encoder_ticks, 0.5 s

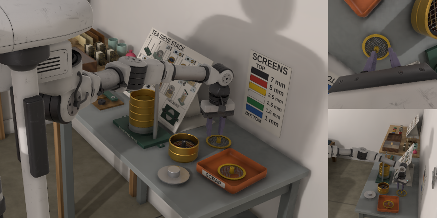R joints -32 80 97 41 91 79 101, 912 131 46, 0 0 -100, -93 36 0, 33. Torso joints 685. Base. Camera -233 -1020 959, 55 70 -46, 80 -60 5
1688,2964,3149,2512,3084,2943,3202,33,685,0,0,2048

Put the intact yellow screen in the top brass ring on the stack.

1778,2950,3136,2350,3070,2942,3281,33,685,0,0,2048
